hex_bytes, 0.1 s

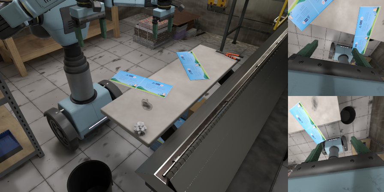R -191 315 715, 1 100 -1, -67 0 -75, 94. L 97 403 995, 0 100 0, -67 0 -74, 110. Camera 1315, 0 64 77, 100 0 0

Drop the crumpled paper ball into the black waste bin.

8DC82F84C80788A7FF2548007FF800800800800000
